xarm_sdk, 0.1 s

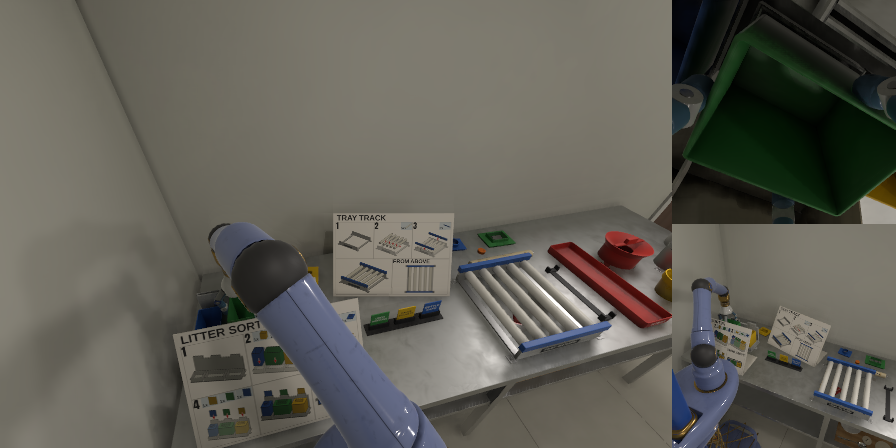R 552 266 158, 0 0 -100, 1 -100 0, 98, tips 0 -56 147, 49 28 146, -51 29 147. Base. Camera 24 132 828, 77 -18 -61, -23 -97 0
arm.set_servo_cartesian([551.7, 265.8, 158.0, 179.9, 0.2, 0.7])
arm.set_gripper_position(587)
arm.move_thumb(0.0, -56.4, 147.1)
arm.move_index(48.9, 28.0, 146.4)
arm.move_middle(-51.0, 28.5, 146.6)
base.move(0.0, 0.0, 0.0)

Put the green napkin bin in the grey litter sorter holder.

arm.set_servo_cartesian([551.8, 265.9, 153.7, 179.9, 0.2, 0.7])
arm.set_gripper_position(499)
arm.move_thumb(-1.0, -47.3, 147.0)
arm.move_index(26.9, 21.0, 144.4)
arm.move_middle(-28.0, 21.5, 144.6)
